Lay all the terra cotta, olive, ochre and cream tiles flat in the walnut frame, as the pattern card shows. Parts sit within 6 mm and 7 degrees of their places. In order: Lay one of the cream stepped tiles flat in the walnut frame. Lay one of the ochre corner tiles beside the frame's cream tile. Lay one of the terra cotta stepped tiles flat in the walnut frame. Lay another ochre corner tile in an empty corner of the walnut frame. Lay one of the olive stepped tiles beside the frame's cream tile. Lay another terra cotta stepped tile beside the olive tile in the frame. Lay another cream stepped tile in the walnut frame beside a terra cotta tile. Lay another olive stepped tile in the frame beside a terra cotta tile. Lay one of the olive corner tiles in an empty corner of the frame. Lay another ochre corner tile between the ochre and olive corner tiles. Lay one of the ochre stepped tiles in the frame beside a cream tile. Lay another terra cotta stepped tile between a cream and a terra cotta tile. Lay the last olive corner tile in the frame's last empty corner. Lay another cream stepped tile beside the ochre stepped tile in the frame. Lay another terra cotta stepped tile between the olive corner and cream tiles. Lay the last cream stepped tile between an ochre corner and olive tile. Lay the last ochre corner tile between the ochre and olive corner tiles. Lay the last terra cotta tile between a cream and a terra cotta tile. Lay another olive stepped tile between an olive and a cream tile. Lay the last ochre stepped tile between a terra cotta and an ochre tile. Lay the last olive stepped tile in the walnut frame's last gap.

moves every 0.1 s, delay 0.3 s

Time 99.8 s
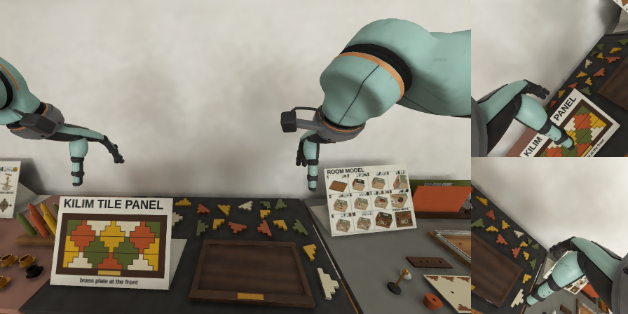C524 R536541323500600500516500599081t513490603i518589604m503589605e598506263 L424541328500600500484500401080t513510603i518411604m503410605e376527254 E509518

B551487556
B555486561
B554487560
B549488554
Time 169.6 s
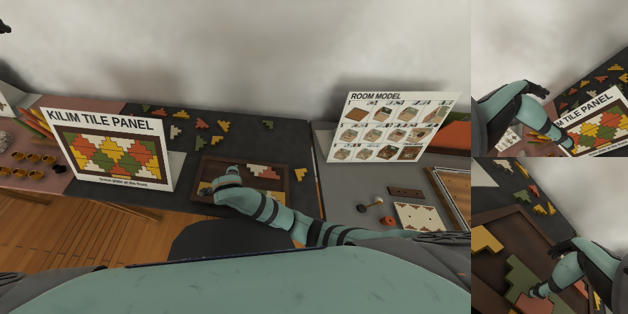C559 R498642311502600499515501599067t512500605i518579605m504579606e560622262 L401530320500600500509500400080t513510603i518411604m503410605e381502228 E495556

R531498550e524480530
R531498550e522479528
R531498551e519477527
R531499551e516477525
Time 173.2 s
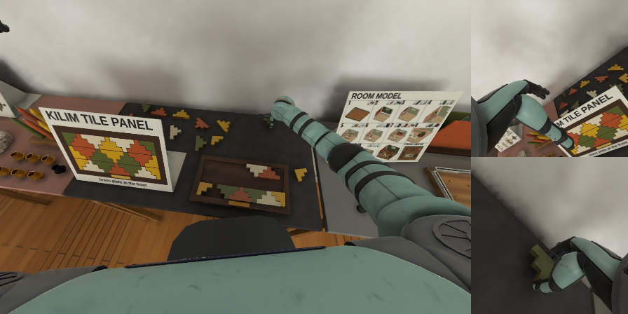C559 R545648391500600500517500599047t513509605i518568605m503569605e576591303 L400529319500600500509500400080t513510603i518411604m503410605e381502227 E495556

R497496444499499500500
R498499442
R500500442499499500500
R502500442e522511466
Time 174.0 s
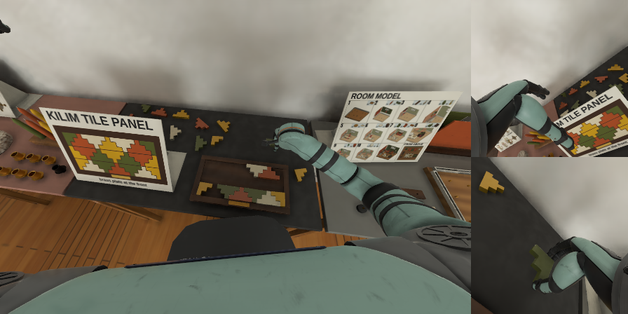C559 R544641350500600501514499599047t513509605i518568605m503568605e598602280 L400530319500600500509500400080t513510603i518411604m503410605e381502227 E495556

R507504459
R505503470
R503502482
hold
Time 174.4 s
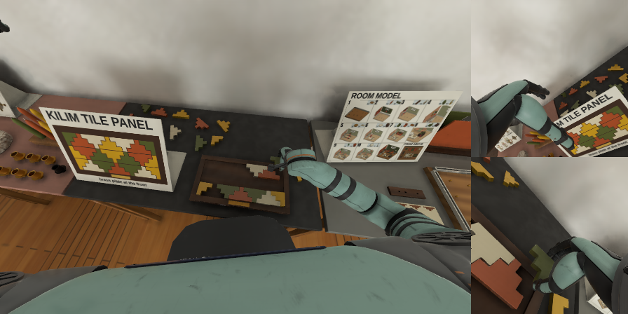C559 R547642327500600501513499599047t513509605i518568605m503568605e606604264 L400529320500600500509500400080t513510603i518411604m503410605e381502228 E495556

R501499498
hold
hold
R500503499499501500500
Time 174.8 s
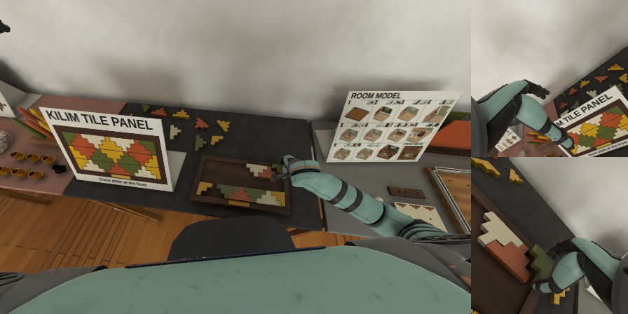C559 R548643321500600500513500599047t513509605i518568605m503568605e608605258 L400529320500600500509500400080t513510603i518411604m503410605e381502228 E495556

R499508499499502500500e498501502
R499509499e499500501
R500507500
R499504499
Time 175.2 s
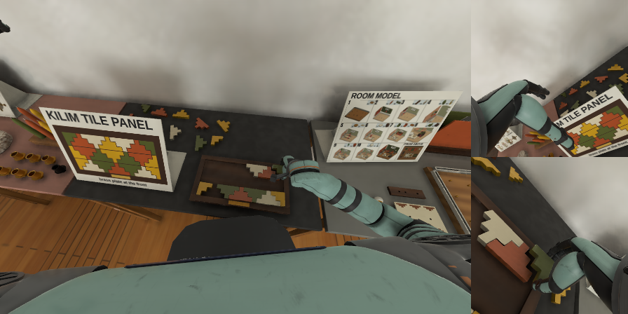C559 R548644321500600499514501599047t513509605i518568605m503568605e608605258 L400529320500600500509500400080t513510603i518411604m503410605e381502228 E495556

R499502499
R499502499500500501500
R500501499
R501500500
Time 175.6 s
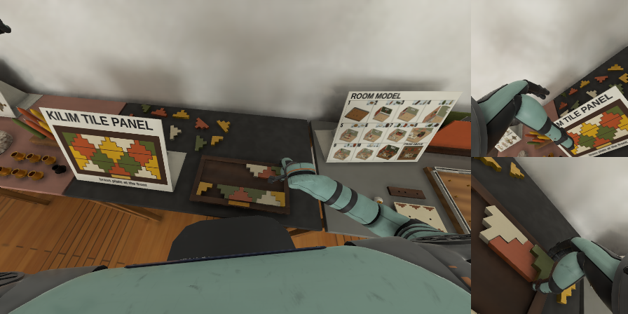C559 R547648321500600499515501599047t513509605i519568605m503568605e608605258 L400530320500600500509500400080t513510603i518411604m503410605e381502228 E495556

R502500501t501526495i499483497m501490498
Rt500509500i499494500m500497500
R501500500t500499500i500501500m500501500
R501499499t500499500
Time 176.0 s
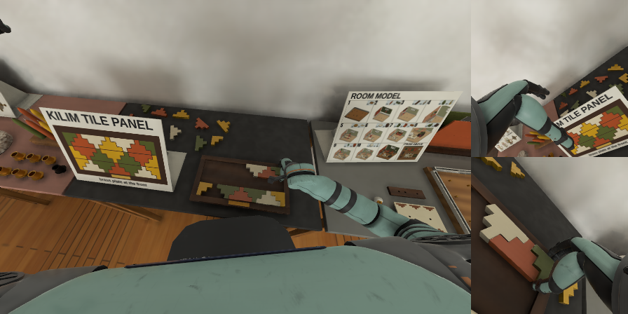C559 R547649321499600499515501599047t513509605i519568605m503568605e607605258 L400530320500600500509500400080t513510603i518411604m503410605e381502228 E495556

R501497499t500499500i500502500m500503500
R501492499t500499500i500503500m500503500
R501486500t500495499i500506500m500506500
R504485500500498500500t500492499i500509500m500509500
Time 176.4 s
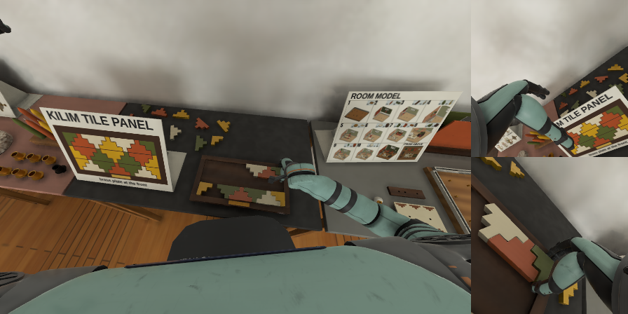C559 R548649322499600499515501599051t512506605i518569605m503570605e608605258 L400530320500600500509500400080t513510603i518411604m503410605e381502228 E495556

R510486500500495499500t500494500i500506500m500506500
R520489500501491499500t500498500
R528493499501488500500i499501500
R533501499500487501500
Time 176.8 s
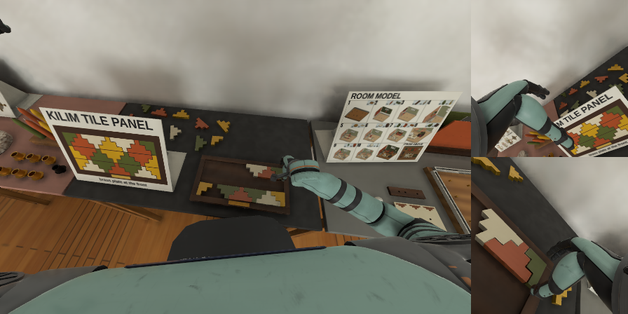C559 R549644322499600499513501599064t512501604i518577606m503577605e609604258 L400530320500600500509500400080t513510603i518411604m503410605e381502228 E495556

R533508498500487500500
R526508499501490500500
R518505500500493500500
R509502500
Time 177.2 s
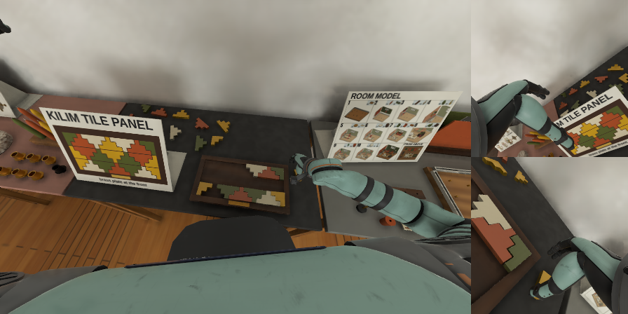C559 R561644322500600499495501600066t512500604i518579605m503578605e621591256 L400530320500600500509500400080t513510603i518411604m503410605e381502228 E495556

hold
hold
hold
hold
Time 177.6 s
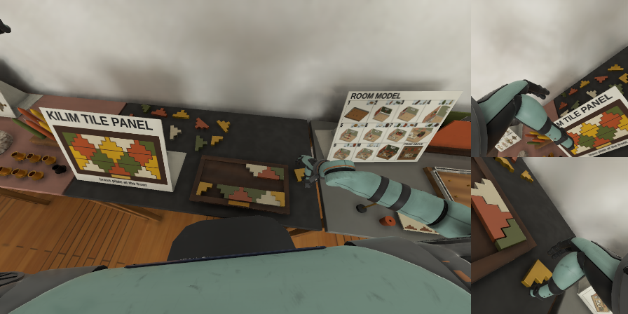C559 R567646322500600500486500599066t512500604i517579605m503578605e626582253 L400530320500600500509500400080t513510603i518411604m503410605e381502228 E495556

hold
hold
R499499499
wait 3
R499507499501500501500
R498516500501501501500e496510498
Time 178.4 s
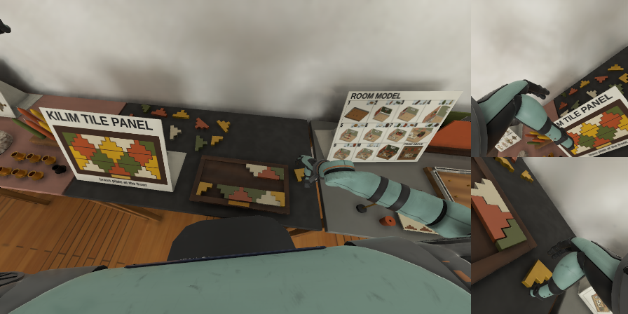C559 R567646322500600500486501599066t512500604i517579605m503578605e626583253 L400530320500600500509500400080t513510603i518411604m503410605e381502228 E495556

R499516499
R500512499t500505500i500498500m500497500
R500507499t500510500i500492500m500492500
R500503499t500514500i500489500m500488500
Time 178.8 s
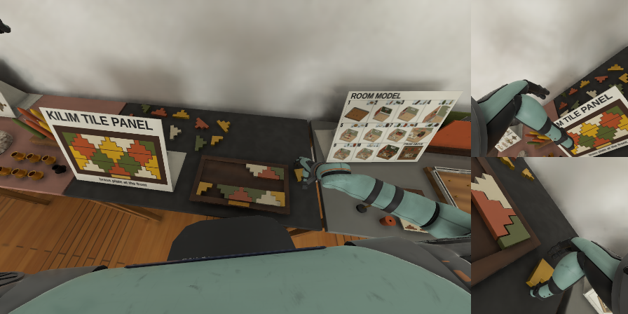C559 R567651322499600500487500599066t512500604i517579605m503578605e625585253 L400529320500600500509500400080t513510603i518411604m503410605e381502228 E495556

R501501499t500513500i500489500m500488500
Rt500503501i500489500m500491500
Rt501511499i500494499m500497499
R500498499t502525496i500488498m500494498
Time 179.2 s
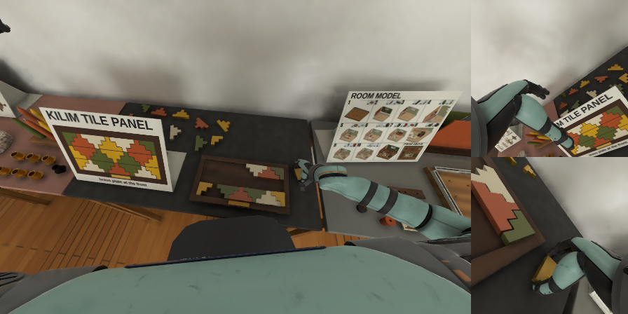C559 R567654322499600500487500599050t512509604i517571606m503571605e624587253 L400529320500600500509500400080t513510603i518411604m503410605e381502228 E495556

R500493499t503537491i500483497m500492498
R500489499m500490498
R500490499500497500500t503535490i499479496m500487497
R499492500500493500500t503534491i499478496
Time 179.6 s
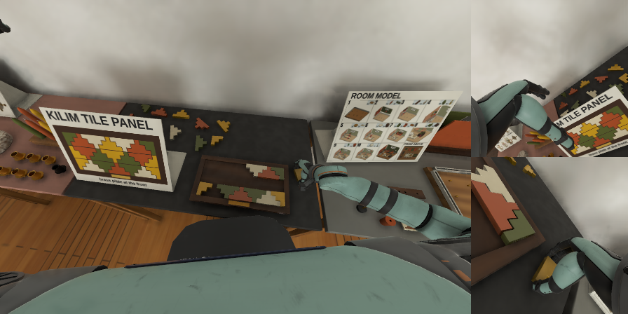C559 R567653322500600500487500599048t513509604i518569605m503570605e624587253 L400529320500600500509500400080t513510603i518411604m503410605e381502228 E495556

R498492500500489500500
R498491499500485500500
R497489499500482500500
R497488499500479500500
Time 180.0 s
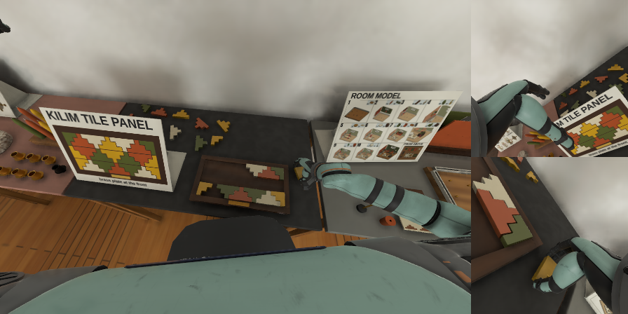C559 R566650322500600500480500598047t513511605i517570605m503570605e626584254 L400529320500600500509500400080t513510603i518411604m503410605e381502228 E495556

R497488499500477500500
R496487499499477500500
R495487498499476500500
R495488497500475501500
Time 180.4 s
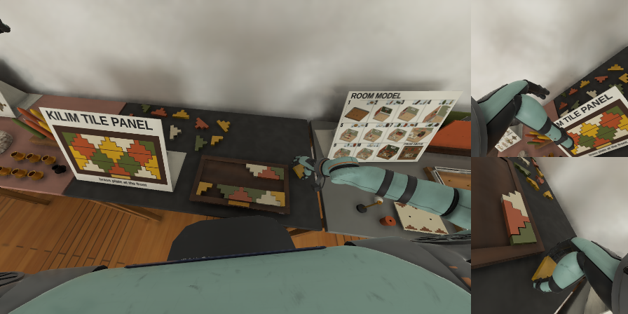C559 R565646322500600500453500588047t513510605i517570605m503570605e629574258 L400529320500600500509500400080t513510603i518411604m503410605e381502228 E495556

R494492497500475501500
R492496496499475500500t502534490
R491497494499474500500
R490498494500473500500
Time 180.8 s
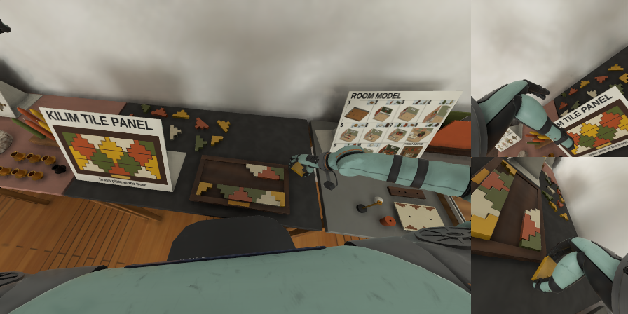C559 R563642321500600500424500565047t513510605i517570605m503570605e630562266 L400529320500600500509500400080t513510603i518411604m503410605e381502228 E495556

R489498493500472501500
R490498492499471501500
R491498492500471500500
R490498493500470500500
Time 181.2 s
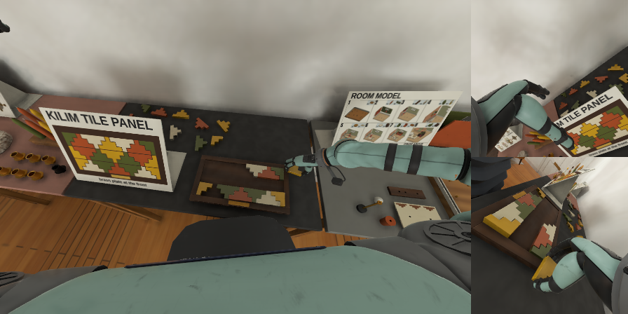C559 R559641319501600501405500531047t513511605i517570605m503570605e628557274 L400529320500600500509500400080t513510603i518411604m503410605e381502227 E495556

R491499492500469500500
R492500492500469500500
R492501492499469500500
R492502492499468499500
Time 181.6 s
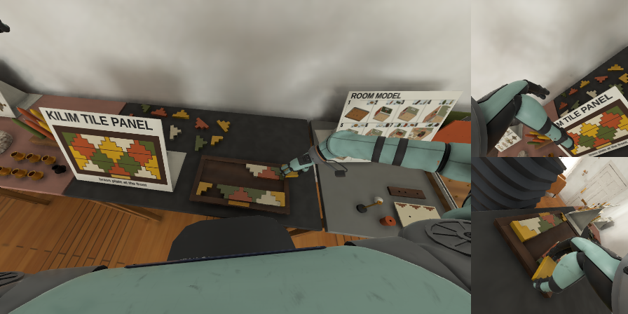C559 R555641316500600500401500486047t513511605i517570605m503570605e625561279 L400529320500600500509500400080t513510603i518411604m503410605e381502227 E495556

R492502492500467499500t501533490m501487497
R492501491500467500500
R492500491500467500500
R493500491500466499500
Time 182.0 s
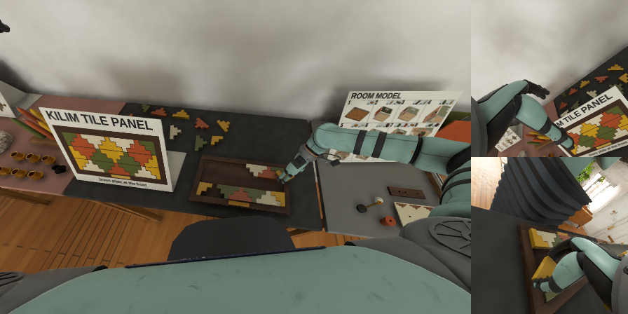C559 R551642313500600500419500441047t513511605i517570605m503570605e619566286 L400529319500600500509500400080t513510603i518411604m503410605e381502227 E495556

R493499491500468499500e479502521
R494499492500471499500
R496499494500478499500
R497498496500485500500
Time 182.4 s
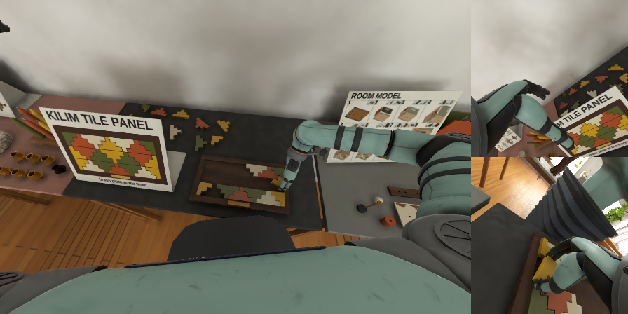C559 R548643309499600500458499409047t511511604i518570605m504570605e611570294 L400529319500600500509500400080t513510603i518411604m503410605e381502227 E495556

R499498497500492500500
hold
hold
hold
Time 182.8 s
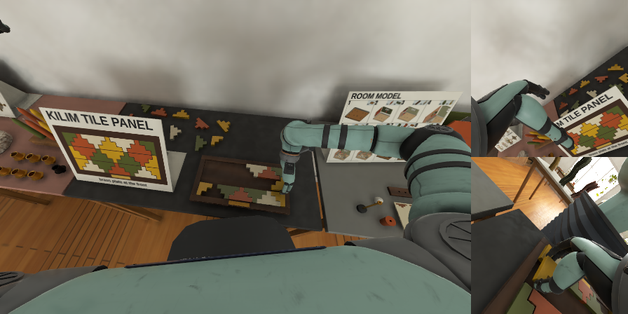C559 R546643307500600500487500401047t511511604i518570605m504570605e605570300 L400530319500600500509500400080t513510603i518411604m503410605e381502227 E495556

Rt504533491
R500500500
R500504500501502500500
R500508501501503499500
R501507501
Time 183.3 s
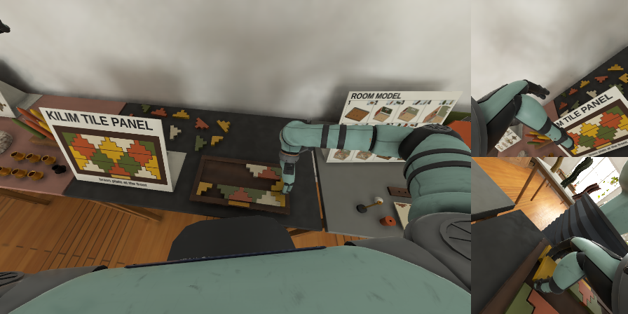C559 R546643307500600500488500401047t511511604i518570605m504570605e605570300 L400529319500600500509500400080t513510603i518411604m503410605e381502227 E495556

R501504499
R500502499
R500503499
hold
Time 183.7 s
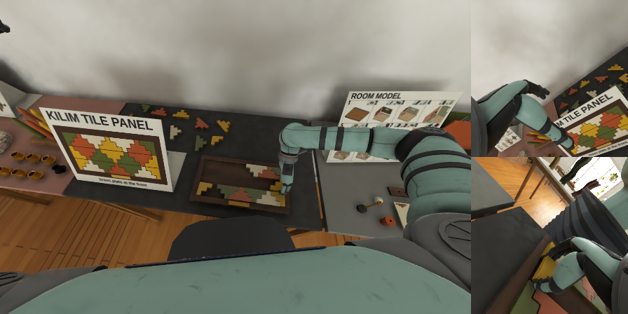C559 R546646308501600500485500401047t512511604i517570605m504570605e604572300 L400529319500600500509500400080t513510603i518411604m503410605e381502227 E495556

R500504499t503526494i499484498m500490498
Rt501509499i500494500m500497500
R501505499t500499500i500501500m500501500
R501504499t500499500i500502500m500502500
R501502499t500499500i500503500m500502500
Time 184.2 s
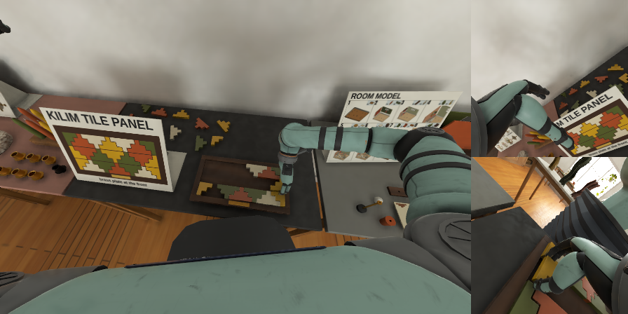C559 R546646308501600499485499401047t512510604i518569605m504570605e604572300 L400530320500600500509500400080t513510603i518411604m503410605e381502228 E495556

R501496499t500499500i500504501m500503500
R502490498t500495500i499507501m500506500
R508486496t500491500i499510500m500509500
R516487494t501493500i500506500m500506500
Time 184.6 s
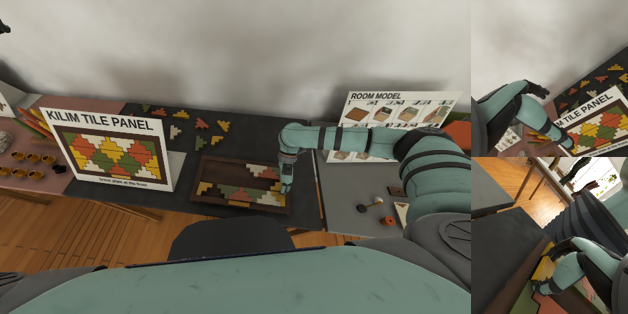C559 R546646308501600499485499401052t512507604i518570605m504572605e604572300 L400530320500600500509500400080t513510603i518411604m503410605e381502228 E495556

R527490490t501497500i500501500m500502500
R537491486m500499500
R545489483
R549487482499500501500
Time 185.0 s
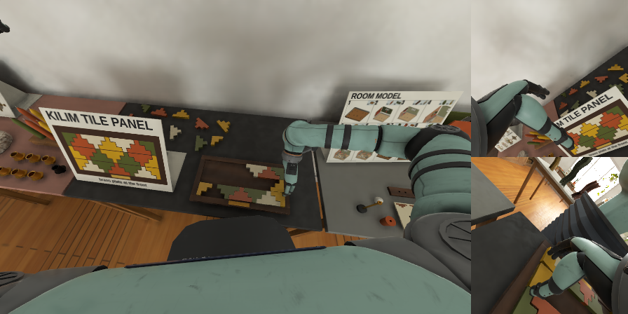C559 R550642306501600501485501401067t512500604i518580605m504579605e608568298 L400529319500600500509500400080t513510603i518411604m503410605e381502227 E495556

R546486483
R540487485
R531490489
R521493493
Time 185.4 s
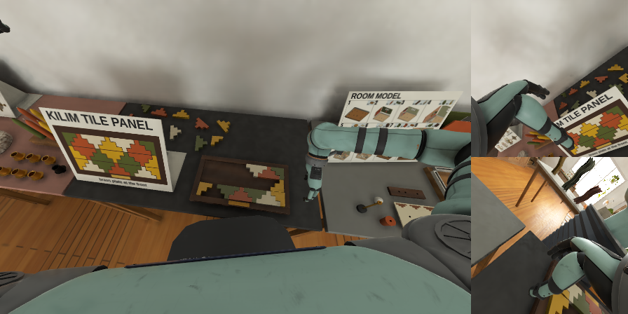C559 R568637300500600501485501401066t513500604i518578606m504579605e620560286 L400529319500600500509500400080t513510603i518411604m503410605e381502227 E495556

R510496496
R503498498
hold
R500499499500499500500
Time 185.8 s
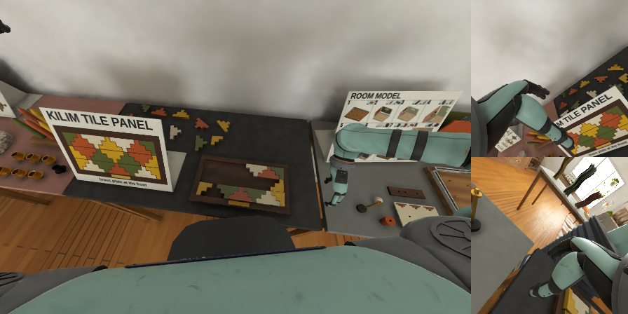C559 R582633296500600500485500401066t513500604i518578606m504579605e627551277 L400529320500600500509500400080t513510603i518411604m503410605e380502228 E495556

hold
R498499499t500504500i500499500m500497500
R491501499t500509500i500493500m500492500
R481505500t500513500i500489500m500488500
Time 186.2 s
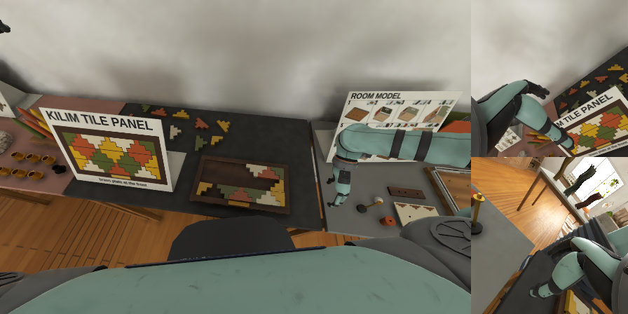C559 R583633295500600500486500401066t513500604i518578606m504579605e627551276 L400529320500600500509500400080t513510603i518411604m503410605e381502227 E495556

R467509502t500512500i500490500m500488500
R457512502500499500500t500511500i500490500m500488500
R453512502t500510500i500488500m500488500
R454511502t500510500i500488500m500488500
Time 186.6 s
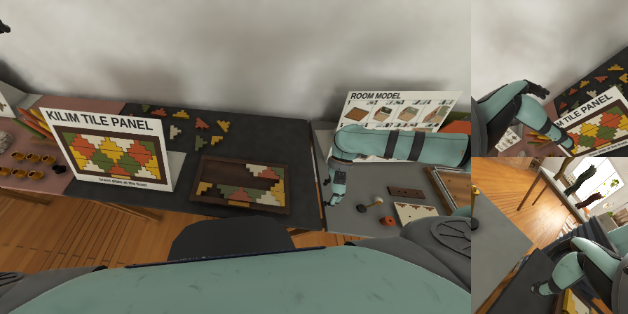C559 R579634295500600500486500401053t513507604i518572606m504572605e626553279 L400529320500600500509500400080t513510603i518411604m503410605e380502228 E495556

R464509501t500509500i500486500m500487500
R475507500t500510500i500493500m500494500
R488504499t500508500i500493499m500494499
Rt500507498i500493498
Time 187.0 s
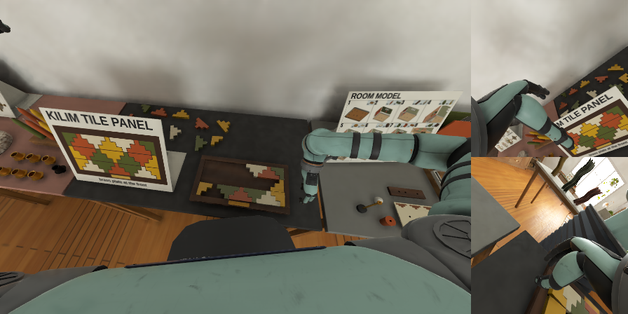C559 R559640296500600499487499401026t513519605i518559606m504557606e616565290 L400529320500600500509500400080t513510603i518411604m503410605e381502227 E495556

Rt500501500i500497500
Rt500503499i500498499
R500499499t501514495i499492497m500496498
R500499499500499500500t500501500i500499500m499500500
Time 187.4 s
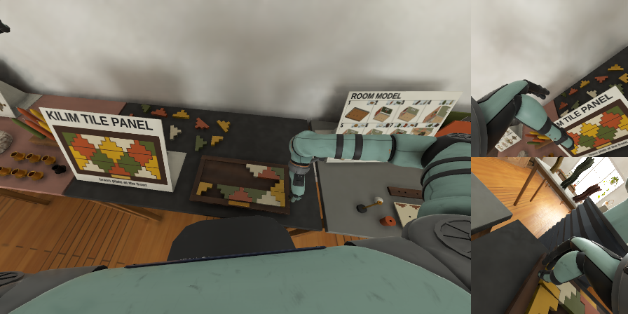C559 R552643297500600500487500401007t513529604i518549605m504549605e612569293 L400529319500600500509500400080t513510603i518411604m503410605e381502227 E495556

R500503499t501508497i500494498m500497499
R500510499501500500500t500497502i500502501m500501501
R499513499t500496502i500503501m500502501
R500511499i500504501
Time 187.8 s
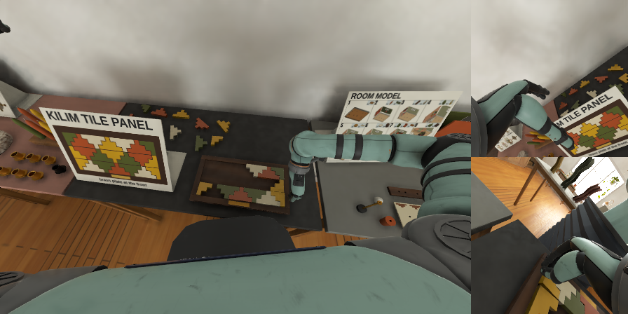C559 R552643297500600500487500401000t513536602i517545604m504546604e612569293 L400529320500600500509500400080t513510603i518411604m503410605e381502227 E495556

R500507499
R500503499
R499501499
R496500500
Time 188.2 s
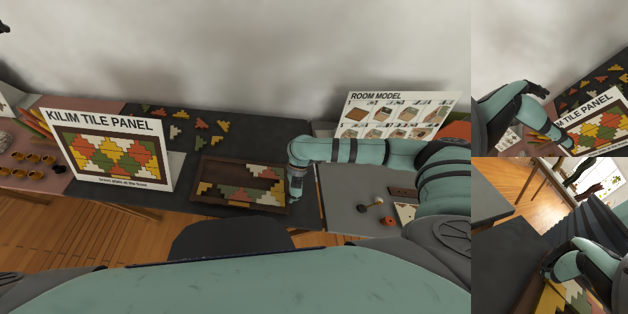C559 R552648297500600500487500401003t513532604i518547605m504548605e611572293 L400529320500600500509500400080t513510603i518411604m503410605e381502227 E495556

R496499500
hold
R501498499
R504498499
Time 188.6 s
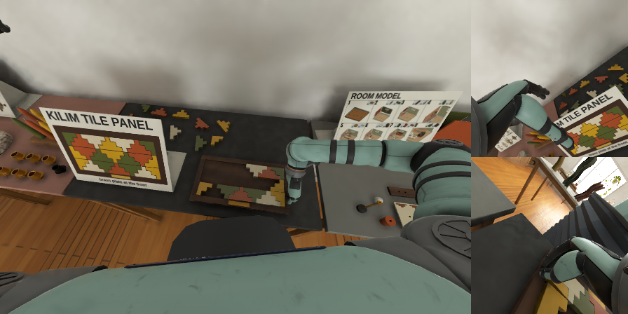C559 R551649297500600500487500401005t513531605i518548605m503548605e610574293 L400529320500600500509500400080t513510603i518411604m503410605e381502227 E495556

R504494499
R503487499
R501484499
R500483499
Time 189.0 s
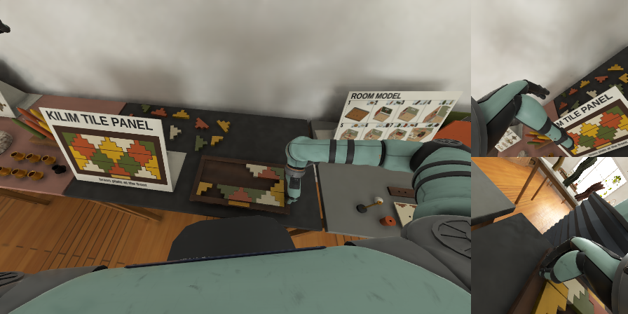C559 R552649297500600500487500401005t513531605i518548605m503548605e610573293 L400529320500600500509500400080t513510603i518411604m503410605e381502227 E495556

R500487499
R500493499
hold
R501499499
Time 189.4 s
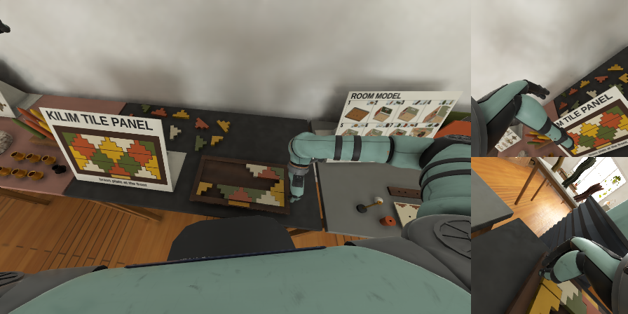C559 R552643297500600501487501401005t513531605i518548605m503548605e612569293 L400529320500600500509500400080t513510603i518411604m503410605e381502227 E495556

hold
hold
hold
B500501497
B498503492
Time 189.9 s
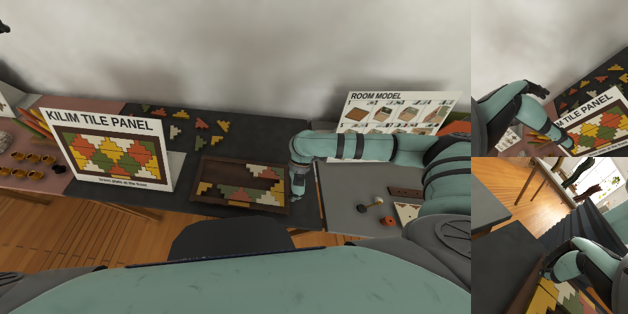C559 R552642297500600500487500401005t513531605i518548605m503548605e612568293 L400529320500600500509500400080t513510603i518411604m503410605e381502227 E495556

B496504486
B495506480
B494508475
B493510469
B491512463
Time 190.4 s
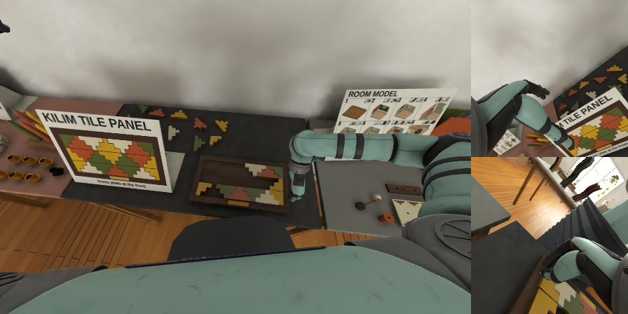C559 R552642296500600500487500401005t513531605i518548605m503548605e612568293 L400529319500600500509500400080t513510603i518411604m503410605e380502227 E495556

B490514458
B489515454
B488517449
B487519444
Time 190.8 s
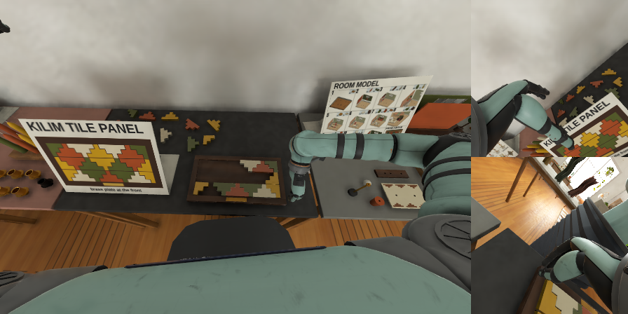C559 R552642296500600500487500401005t513531605i518548605m503548605e612568293 L400529319500600500509500400080t513510603i518411604m503410605e380502227 E495556

B486520439
B485521435
B485522432
B484524429
